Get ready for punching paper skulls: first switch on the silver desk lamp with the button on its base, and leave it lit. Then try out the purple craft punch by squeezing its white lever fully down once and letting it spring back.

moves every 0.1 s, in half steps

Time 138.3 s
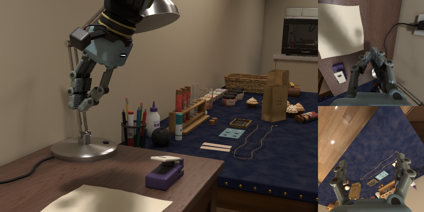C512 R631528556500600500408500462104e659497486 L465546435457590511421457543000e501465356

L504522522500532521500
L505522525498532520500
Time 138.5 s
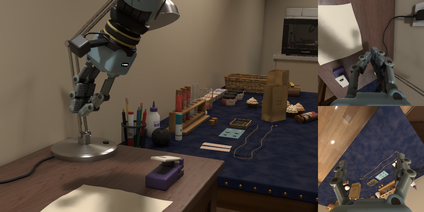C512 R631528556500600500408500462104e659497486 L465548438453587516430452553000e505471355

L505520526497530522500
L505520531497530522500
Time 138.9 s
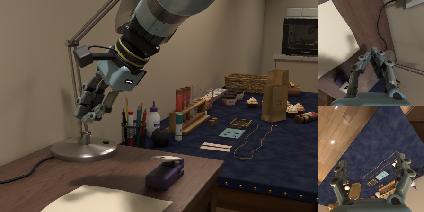C512 R631528556500600500408500462104e659497486 L466553444444579525452444567000e516483356

L507518538495530524500
L508518542493528523500
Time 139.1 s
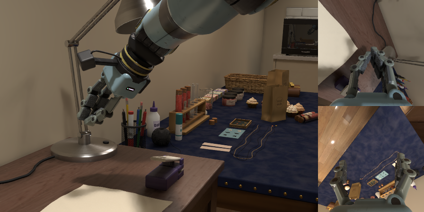C512 R631528556500600501408500462104e659497486 L467555448441575530464443574000e521489358

L510518545493528523500
L509516547491528524500
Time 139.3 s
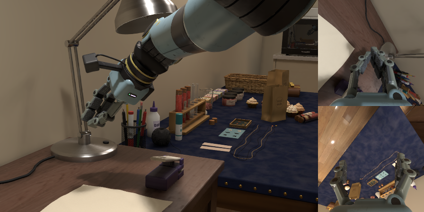C512 R631528556500600501408500462104e659497486 L467557453438571534477443579000e527494361

L511516547491528524500
L510516551489528522500
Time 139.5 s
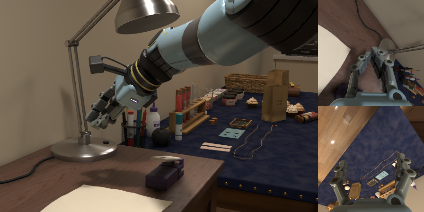C512 R631528556500600501408500462104e659497486 L468559458436567537490444582000e532498364

L509516553487526523500
L510514557487526523500
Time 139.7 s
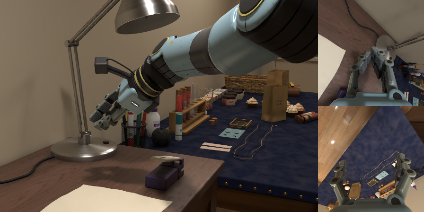C512 R631528556500600501408500462104e659497486 L469561464434563540503449586000e536502369

L511514560487526523500
L509514559485526523500
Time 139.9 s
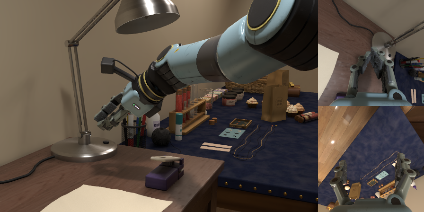C512 R631528556500600501408500462104e659497486 L470563470433560544516454587000e539505375

L509514559484526520500
L510512557485524521500
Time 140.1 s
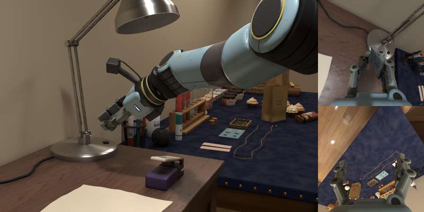C512 R631528556500600501408500462104e659497486 L471564477432557546527461588000e542507381

L510512551488522519500
L509510540490518514500
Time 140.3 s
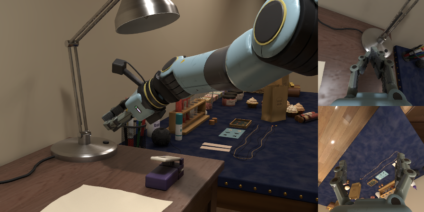C512 R631528556500600501408500462104e659497486 L472566482432555549537467587000e544509386

L504504528493514510500
L504502516496508505500
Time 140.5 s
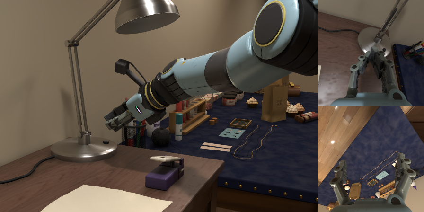C512 R631528556500600500408500462104e659497486 L472566485433554551541471586000e544509388

hold
hold
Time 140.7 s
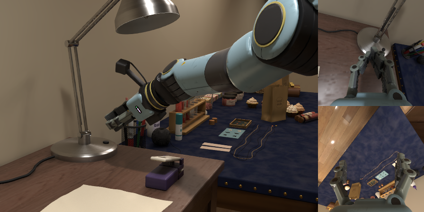C512 R631528556500600500408500462104e659497486 L473566485433554551542471586000e545509389

hold
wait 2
L499498498
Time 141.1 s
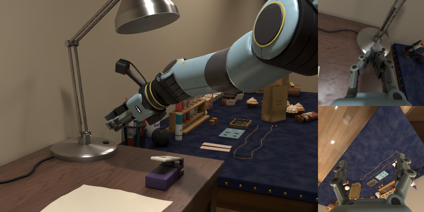C512 R631528556500600500408500462104e659497486 L473566485433554551542471586000e545509389

hold
hold
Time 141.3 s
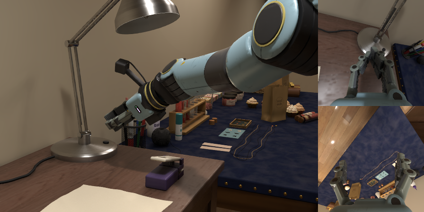C512 R631528556500600500408500462104e659497486 L472566485433554551542471586000e544509389

L499500504
L495502517
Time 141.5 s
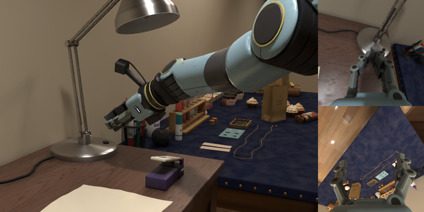C512 R631528556500600500408500462104e659497486 L472566485433554551542471586000e544509389

L488502534
L481506551
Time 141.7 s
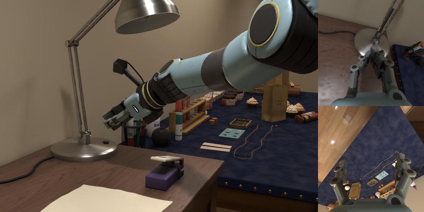C512 R631528556500600501408500462104e659497486 L470567490433554551542471586000e544509393

L477512564
L474520572
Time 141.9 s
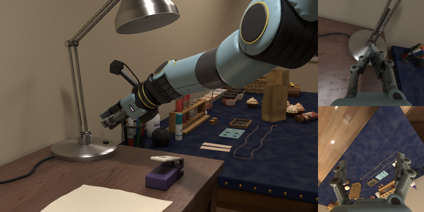C512 R631528556500600501408500462104e659497486 L468569497433554551542471586000e542508401

L472526571
L478534560500500500500
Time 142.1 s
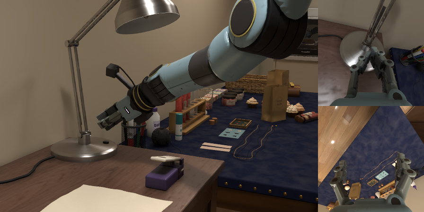C512 R631528556500600501408500462104e659497486 L464572505433554551542471586000e540506412

L485538543
L491536522
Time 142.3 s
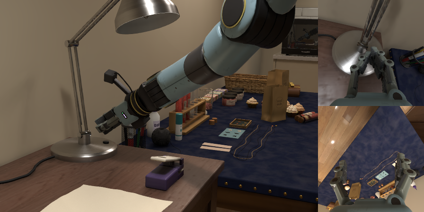C512 R631528556500600501408500462104e659497486 L463576509432553551542471586000e538503421

L497532510
L499530502
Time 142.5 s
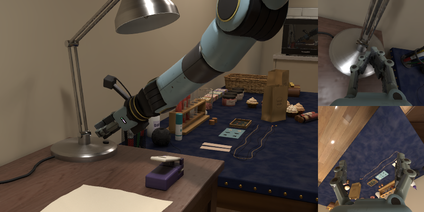C512 R631528556500600501408500462104e659497486 L463579509433553551542471586000e537500427

L501526502
L502520501
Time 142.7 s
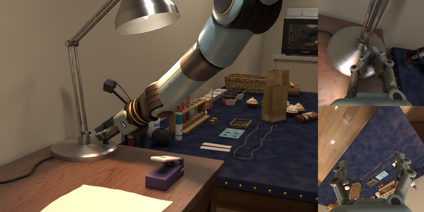C512 R631528556500600501408500462104e659497486 L462581509432553551542471586000e535498431

L502514499
L503506497
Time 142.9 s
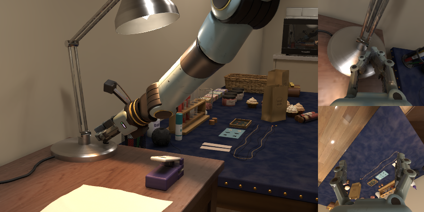C512 R631528556500600501408500462104e659497486 L462581509432553551542471586000e534496433

L503494497
L507482496
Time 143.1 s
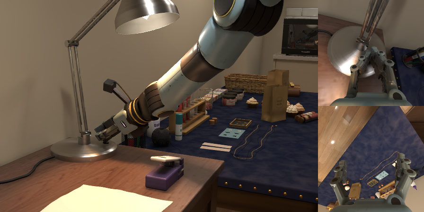C512 R631528556500600500407500462104e660497486 L463580509433554551542471586000e536499430

L521464485499504504500
L543452469497510510500
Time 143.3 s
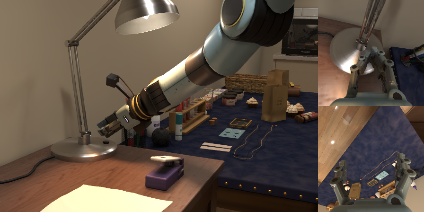C512 R631528556500600500407500462104e659497486 L466576508433553552544473586000e538502423

L562458452495514511500
L574470443493516510500
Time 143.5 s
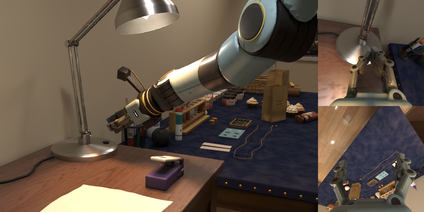C512 R631528556500600500408500462104e660497486 L473572502434552554549476584000e544507411

L577480440493518510500
L577482440491518508500
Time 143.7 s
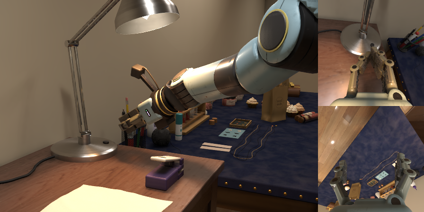C512 R631528556500600500408500462104e659497486 L481570496436552557556481581000e549510400

L577484438492518506500
L579484438490516505500
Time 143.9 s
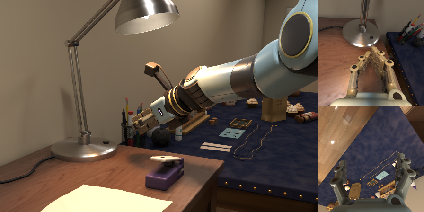C512 R631528556500600500408500462104e659497486 L489568489438553559561484578000e554511390

L580482436491518503500
L577480438491518503500
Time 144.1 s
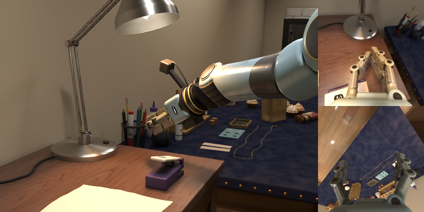C512 R631528556500600500408500462104e659497486 L498566482442554560566488574000e559511381

L577482438489518503500
L577480438489518503500
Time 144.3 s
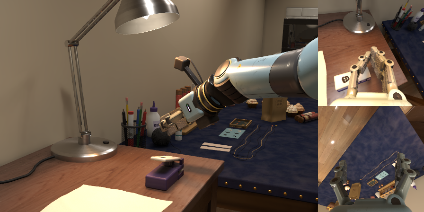C512 R631528556500600500408500462104e659497486 L506564476445556562570492571000e564509372

L578480436489518501500
L576480435489518501500
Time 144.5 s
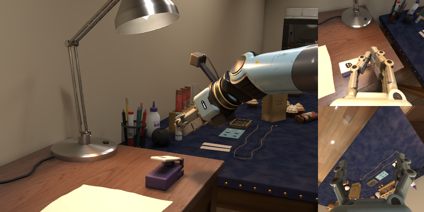C512 R631528556500600500407500462104e659497486 L514562469449559563575495566000e569506364

L570480440489518501500
L564482446489516501500
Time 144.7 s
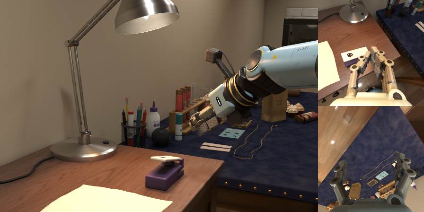C512 R631528556500600500407500462104e659497486 L521560463452561563579498562000e574503357

L550486459492512500500
L536490471494508500500
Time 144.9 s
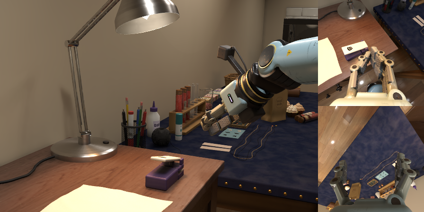C512 R631528556500600500407500462104e659497486 L526559459455563563581499559000e579500353

R500500500 L520494483
hold
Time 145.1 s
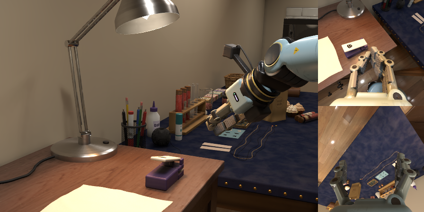C512 R631528556500600500408500462104e659497486 L528558457455563563581500558000e581498351

L501498498500502500500
hold
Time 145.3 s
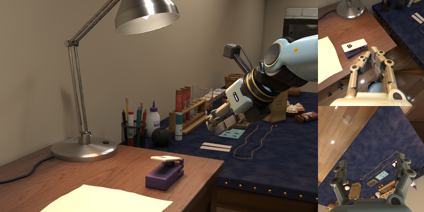C512 R631528556500600500408500462104e660497486 L528558457455563563582500557000e581498351

L500500500
hold
L485500500
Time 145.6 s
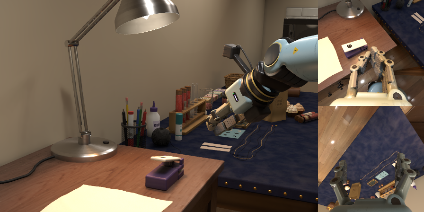C512 R631528556500600500408500462104e660497486 L528558457456563563582500557000e580498350

L465502498
L443504495
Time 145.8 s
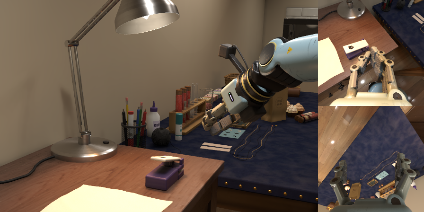C512 R631528556500600500408500462104e660497486 L524558457456563563582500557000e576499350

L428508495
L420512495
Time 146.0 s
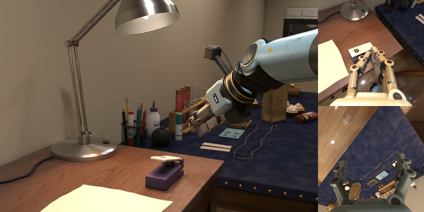C512 R631528556500600500408500462104e660497486 L517559457456563563582500557000e565498349

L416518496
L425526494
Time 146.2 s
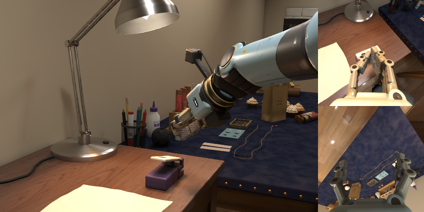C512 R631528556500600500408500462104e660497486 L508561456456563564582500557000e555498349

L441532495
L463532497
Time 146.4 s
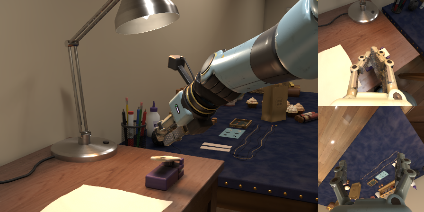C512 R631528556500600501408500462104e660497486 L501565456456563564582500557000e549497350

L484530499
L494528498
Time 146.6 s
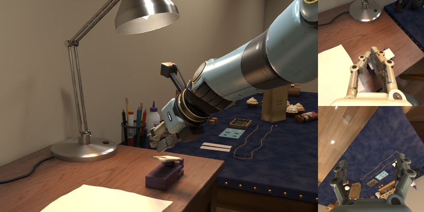C512 R631528556500600501408500462104e660497486 L499568456456563564582500557000e548498352

L499530496
L499530496
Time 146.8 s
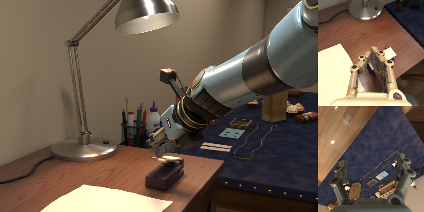C512 R631528556500600501408500462104e660497486 L498571456456563564582500557000e549499353

L500534494
L499536496
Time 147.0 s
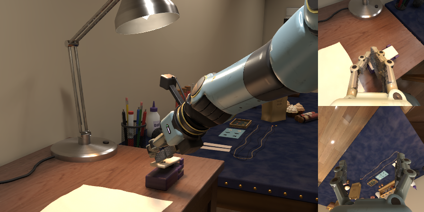C512 R631528556500600501408500462104e660497486 L498574455455563564582500557000e550500354

L499536496
L499532496
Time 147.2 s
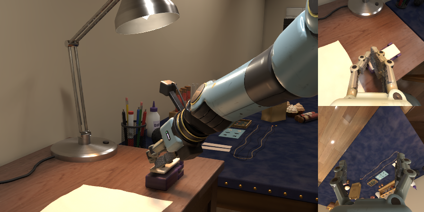C512 R631528556500600501408500462104e659497486 L498576455455562564582500557000e550500355

L501530496
L499532496
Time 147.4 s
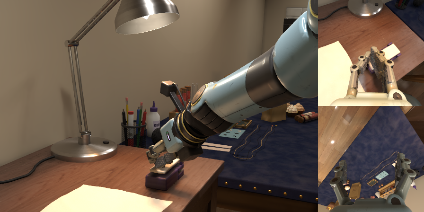C512 R631528556500600501408500462104e660497486 L498576455455562565582501557000e550501355

hold
hold
L501512498
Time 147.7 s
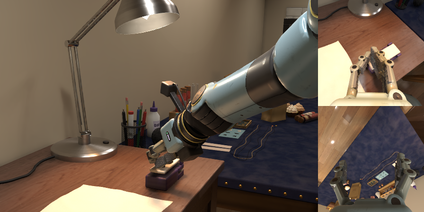C512 R631528556500600501407500462104e660497486 L498576455455562565582501557000e550501355

L502492501
L503468503
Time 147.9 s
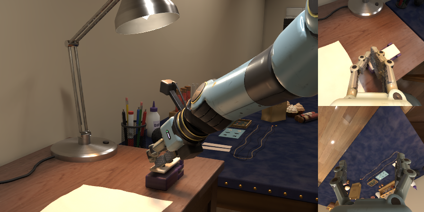C512 R631528556500600500407500462104e660497486 L498575455455563564582501557000e550500354

L503452503501500498540
L505448497501500498540
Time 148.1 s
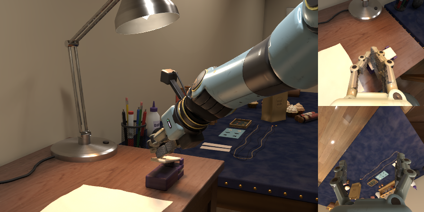C512 R631528556500600500407500462104e660497486 L499569456456563563582500557001e549498352

L507440490500500500540
L518434476500500500540
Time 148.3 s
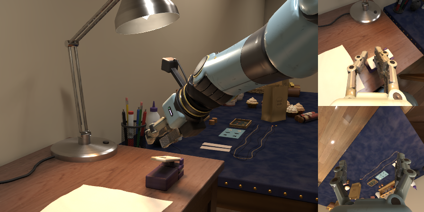C512 R631528556500600500408500462104e660497486 L499563455456564563582500557024e546496349

L529432461500500500540
L536438448500500500540
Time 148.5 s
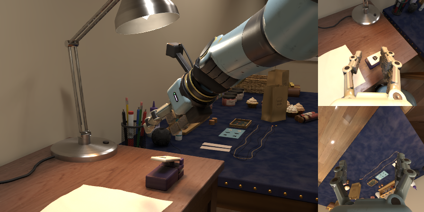C512 R631528556500600500408500462104e659497486 L502556450456564563582500557053e544490342

L543448442502500501540
L541460446502500501537
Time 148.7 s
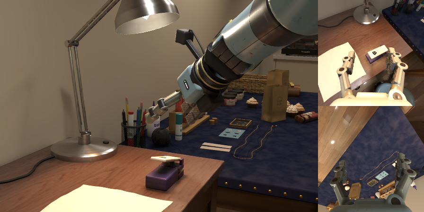C512 R631528556500600500408500462104e660497486 L506550444456564563582500557081e542483336

L535472452
L527482460
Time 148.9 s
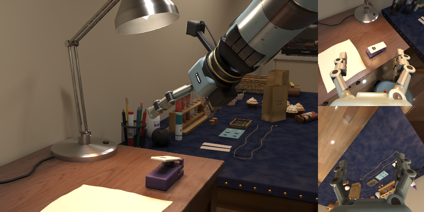C512 R631528556500600500407500462104e660497486 L510547439456564563582500557104e542478331

L519488470
L511494484
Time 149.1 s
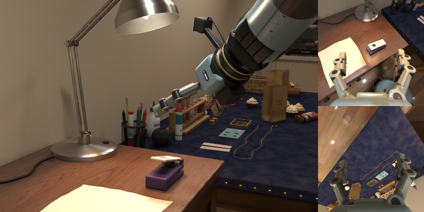C512 R631528556500600500407500462104e660497486 L512546436456563563582500557104e542474328

L506498495
hold
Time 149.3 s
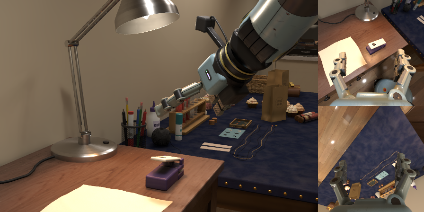C512 R631528556500600500407500462104e660497486 L513546435456563563582500557104e542474328

hold
hold
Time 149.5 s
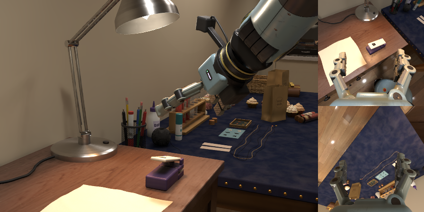C512 R631528556500600500408500462104e660497486 L513546435456563563582500557104e542474328

hold
hold
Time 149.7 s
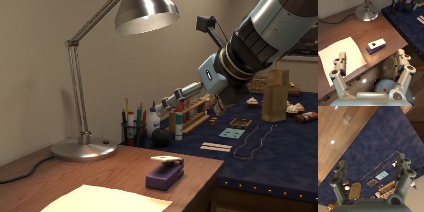C512 R631528556500600500408500462104e660497486 L513546435456563563582500557104e542474328

hold
hold
